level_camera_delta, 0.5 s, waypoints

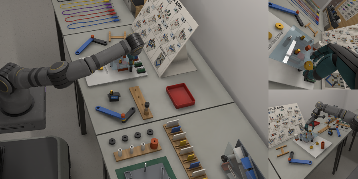R 25 1065 1247, 1 100 0, 3 0 100, 36, tips 13 15 104, 18 64 106, 3 64 105. Camera 1134, 3 71 71, 100 -4 0

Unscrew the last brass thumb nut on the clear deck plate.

R502491500500567500501t500500500i500500500m500501500
